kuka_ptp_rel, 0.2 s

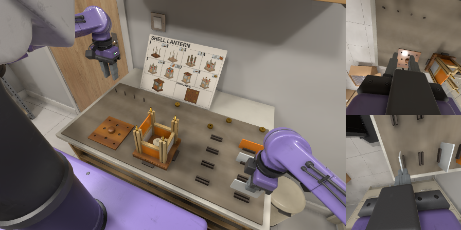R joints 147 84 44 139 -41 -114 1, 340 -285 106, 0 0 -100, 100 -1 0, 2. L joints 141 52 47 88 -25 -113 62, 521 341 216, 0 0 -100, 0 -100 0, 32. Torso joints 724. Base. Camera 39 -136 626, 65 26 -71, 40 -92 3

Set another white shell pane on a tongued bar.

R: PTP_REL {A1 -0.21, A2 -11.43, A3 3.63, A4 -3.13, A5 4.50, A6 6.78, A7 0.47}
R: GRIP(0.1)
